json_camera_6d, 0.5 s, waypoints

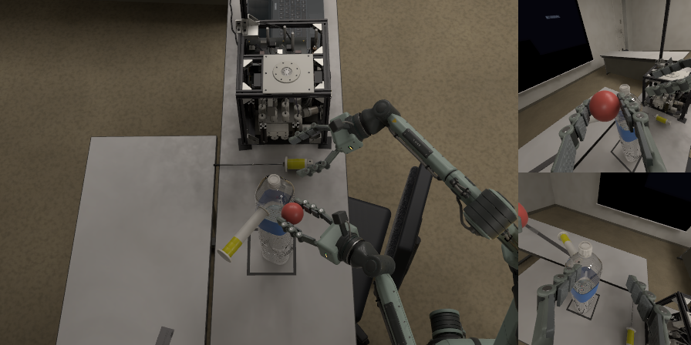R 100 -41 1609, -82 40 41, -17 -86 48, 85. L 78 96 1478, -70 -40 59, 67 -66 33, 49. Camera 1854, -4 -49 -87
{"right": {"position": [0.100, -0.041, 1.609], "rotation": [-0.546, -0.324, -0.773, -0.175, -0.858, 0.483], "gripper": 0.085}, "left": {"position": [0.078, 0.096, 1.478], "rotation": [-0.259, -0.630, -0.732, 0.668, -0.665, 0.335], "gripper": 0.049}}

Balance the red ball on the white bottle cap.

{"right": {"position": [0.115, -0.072, 1.740], "rotation": [-0.626, -0.277, -0.729, -0.188, -0.854, 0.486], "gripper": 0.068}, "left": {"position": [0.048, 0.004, 1.519], "rotation": [-0.130, -0.561, -0.817, 0.750, -0.595, 0.289], "gripper": 0.040}}
